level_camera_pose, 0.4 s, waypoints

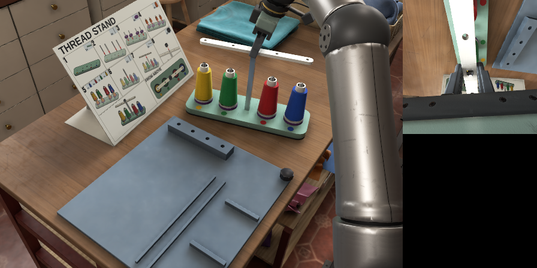R 152 535 906, -24 97 9, -33 0 -94, 22. Base. Camera 762, 1 68 73, 100 -1 0
R538634476476597509467500406022 B500500500

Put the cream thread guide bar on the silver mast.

R538636476476597509467500406000
